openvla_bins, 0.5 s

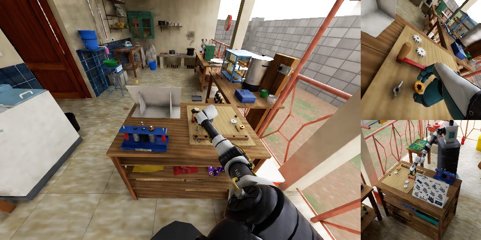R 183 43 913, -3 79 62, 26 -59 77, 35, tips 15 21 124, 24 72 126, 6 71 126, -10 40 66, -22 39 60. Base. Head -40 36. Camera 1432, 3 -79 -62

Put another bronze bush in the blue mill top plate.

128 128 128 128 128 128 66 128 128 128 128 120 128 128 123 128 128 128 128 128 128 128 128 128 128 128 128
